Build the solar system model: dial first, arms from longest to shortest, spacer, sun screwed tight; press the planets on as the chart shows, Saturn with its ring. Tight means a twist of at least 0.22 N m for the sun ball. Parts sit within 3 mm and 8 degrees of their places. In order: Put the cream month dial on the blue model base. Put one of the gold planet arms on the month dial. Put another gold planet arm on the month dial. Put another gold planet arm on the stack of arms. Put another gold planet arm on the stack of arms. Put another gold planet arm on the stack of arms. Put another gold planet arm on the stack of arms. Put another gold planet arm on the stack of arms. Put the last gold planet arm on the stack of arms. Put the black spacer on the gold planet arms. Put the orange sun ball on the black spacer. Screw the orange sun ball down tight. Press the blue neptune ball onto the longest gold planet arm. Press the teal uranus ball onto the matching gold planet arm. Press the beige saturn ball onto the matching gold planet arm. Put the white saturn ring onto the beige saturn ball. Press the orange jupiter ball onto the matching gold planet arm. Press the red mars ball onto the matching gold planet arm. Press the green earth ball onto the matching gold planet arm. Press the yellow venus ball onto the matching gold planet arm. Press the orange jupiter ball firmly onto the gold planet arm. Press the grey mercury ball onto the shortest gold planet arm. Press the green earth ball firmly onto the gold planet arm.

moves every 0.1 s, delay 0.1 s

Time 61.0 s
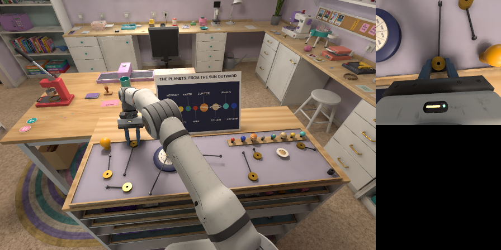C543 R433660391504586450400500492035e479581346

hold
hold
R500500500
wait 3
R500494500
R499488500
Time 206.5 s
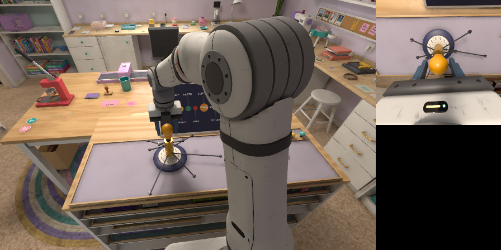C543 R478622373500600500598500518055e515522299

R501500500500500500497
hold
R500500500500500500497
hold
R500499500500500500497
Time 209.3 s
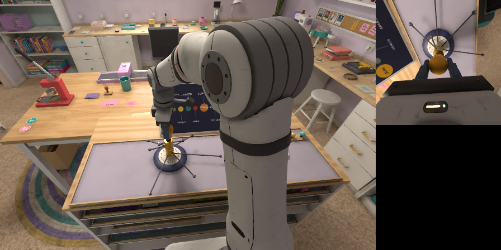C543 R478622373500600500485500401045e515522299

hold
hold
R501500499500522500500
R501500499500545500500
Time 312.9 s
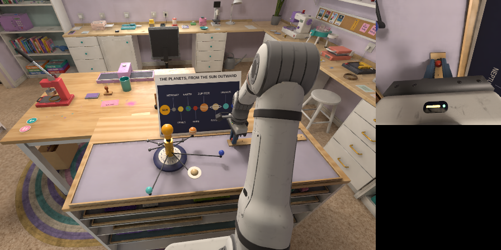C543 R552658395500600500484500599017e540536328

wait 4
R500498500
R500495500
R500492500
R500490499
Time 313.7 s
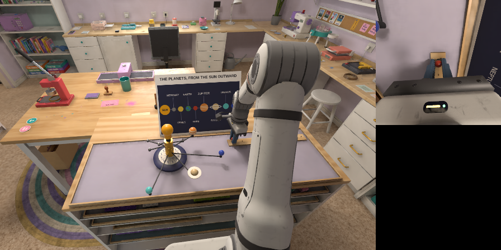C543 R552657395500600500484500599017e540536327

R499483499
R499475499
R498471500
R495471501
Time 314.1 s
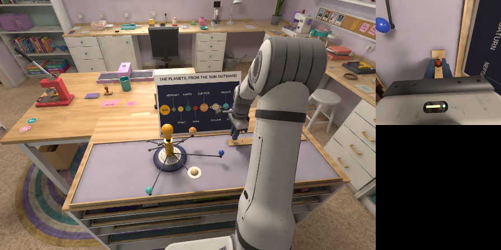C543 R551650395500600500484500599017e540533323

R484472501
R472473500
R463476501
R460478503500500500500
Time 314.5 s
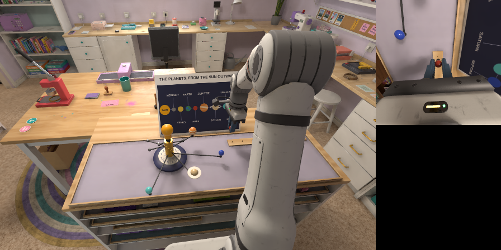C543 R544637395500600500484500599017e536529317

R459481504
R458483502
R456486500
R454489499
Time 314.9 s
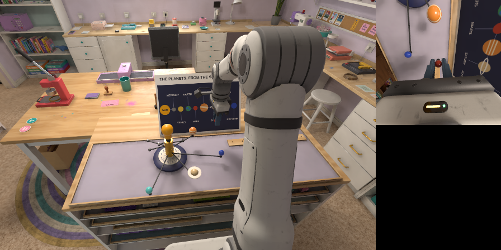C543 R527629396501600500484500599017e529527314

R453493497
R453496496
R453498496
R453499496
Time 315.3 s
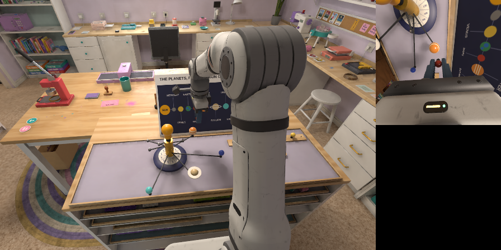C543 R506625395501600500484500599017e522527313

R453500497
R452500497
R452500496
R454500494
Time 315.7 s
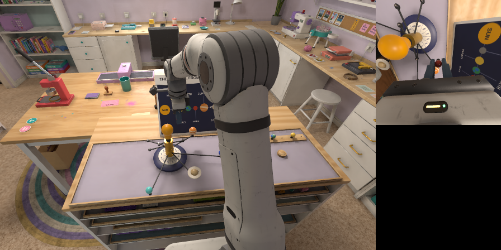C543 R485625394501600500484500599017e514529314

R456501490
R459503485
R463505480
R468506478
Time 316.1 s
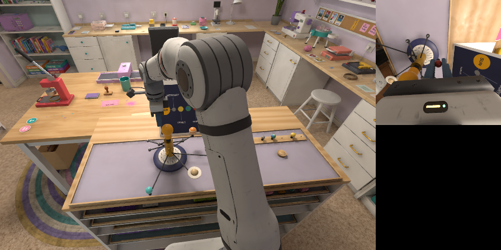C543 R466626390501600500484500599017e506531314

R477510482
R485513488
R493513494
R499510498
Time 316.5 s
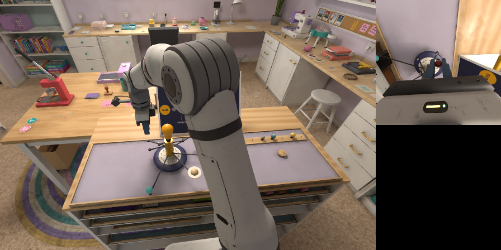C543 R455630382500600500484500599017e501531312

R501507500
R500505500
R500503500
hold
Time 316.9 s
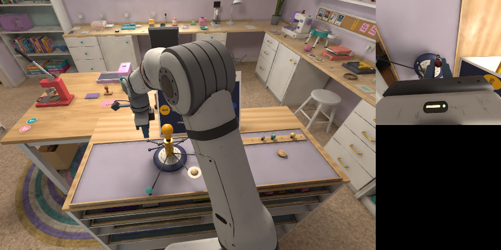C543 R454634382500600500484500599017e500532313

hold
hold
R500501499
R500502499
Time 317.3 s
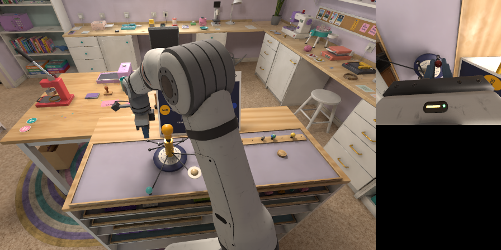C543 R455634382500600500484500599017e500532313

R500503499
R501504499
R501505499
R501504500
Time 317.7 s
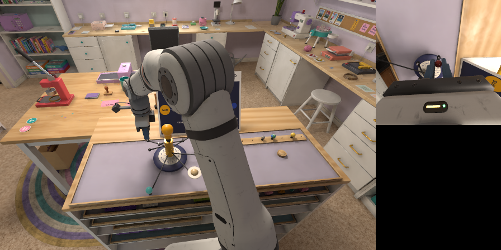C543 R455636381500600500484500599017e500532313

R500503500
R500501501
R500501501
hold
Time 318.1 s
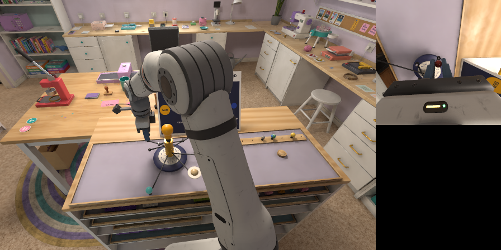C543 R455637382500600500484500599017e500533314

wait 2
R499501500
R499502500
R499504500
R500504500
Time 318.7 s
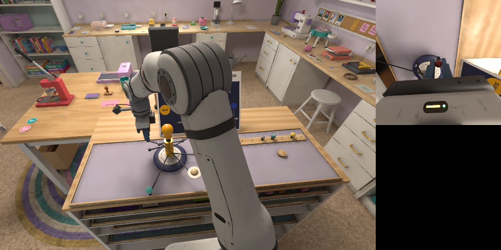C543 R455638382500600500484500599017e499533314

R501504500
R501504500
hold
hold
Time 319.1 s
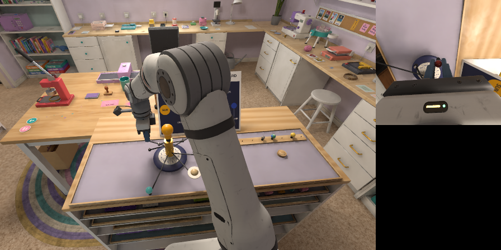C543 R455640382500600500484500599017e499533315

hold
R500501500
R499503500
R499504500
R500504500
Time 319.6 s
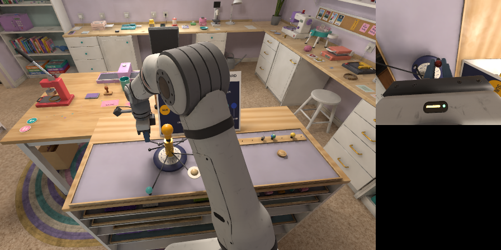C543 R454640382500600500484500599017e499534315

hold
hold
R500503500
R499502500
hold
R499501500
hold
hold
R500500500
hold
hold
R501499500
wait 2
R501499500500500500515
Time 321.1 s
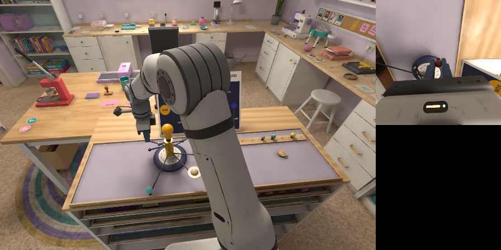C543 R455640382500600500484500599017e499533315

R501499500500500500514
hold
hold
hold
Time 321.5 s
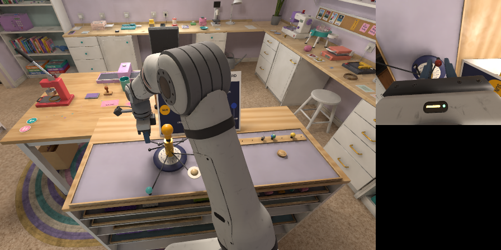C543 R455640382500600500484500599031e499533315

hold
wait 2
R501495500
R501489500
R501482501
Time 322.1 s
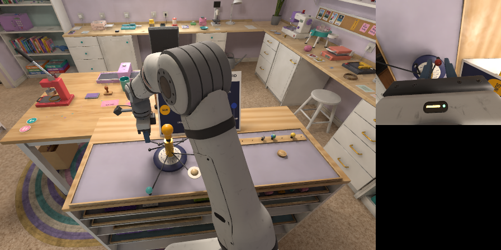C543 R455638382500600500484500599031e499533315

R501478502
R507477507
R515479514500500499505
R527486521
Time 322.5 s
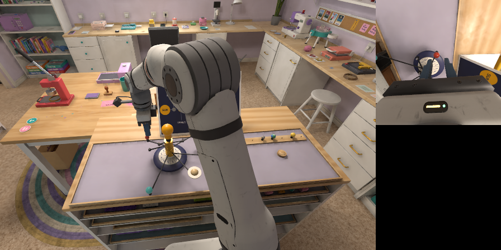C543 R457629384500600500484500599031e502531313

R537494524500500500500
R544498520
R547500514
R548500508
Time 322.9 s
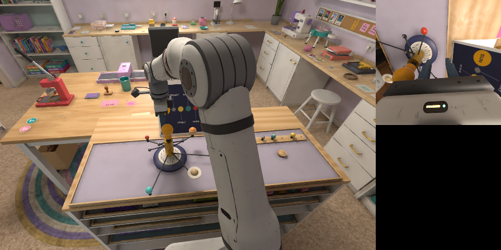C543 R474626393500600500484500599036e508531315

R549500505
R549499505
R549499505
R548500505
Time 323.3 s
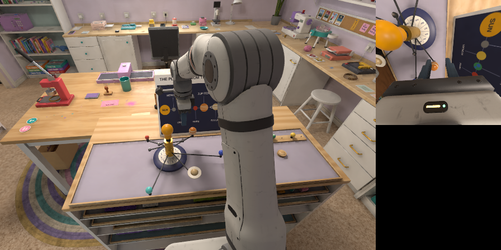C543 R495626396500600500484500599036e517528314

R548501504
R547501503
R546502502
R546505501
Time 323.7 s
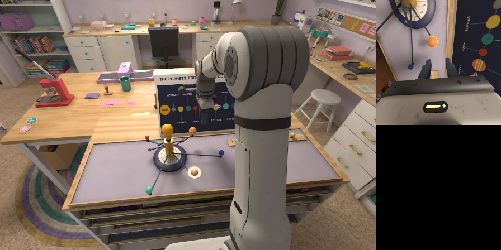C543 R516627397500600500484500599036e525527314

R546507501
R548508501
R549508500
R548508501
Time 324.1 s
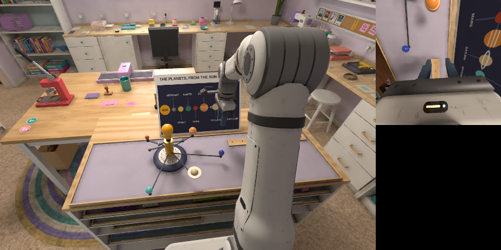C543 R537630398500600500484500599036e532528315

R548508501
R549509501
R550509500
R550508501
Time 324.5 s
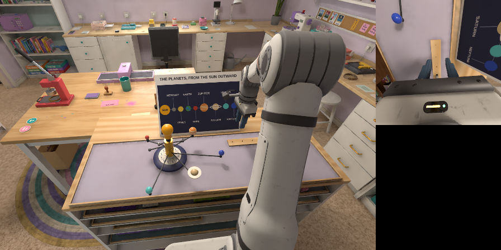C543 R558634398500600500484500599036e540530318

R551507503
R551508503
R550509502
R549509502
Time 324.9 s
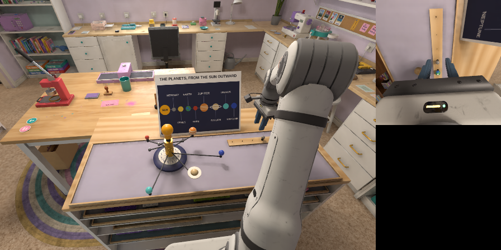C543 R581637399500600500484500599036e550534322

R547509501
R538513500
R527517500
R514517500
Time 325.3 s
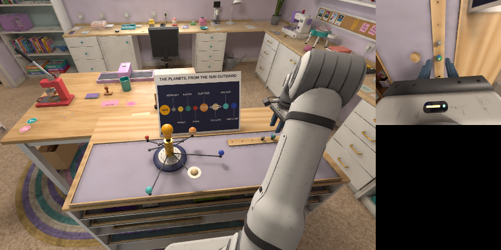C543 R599643399500600500484500599036e560540326

R505515500
R499512500
R498508500
R499504500
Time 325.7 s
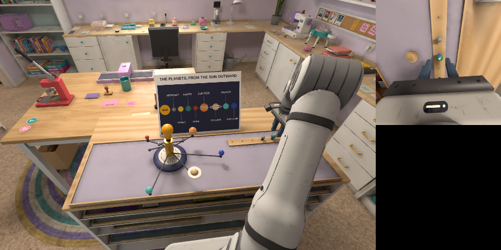C543 R601649399500600500484500599036e563543328

hold
hold
R500502500500500500496
R501505501
R501508501
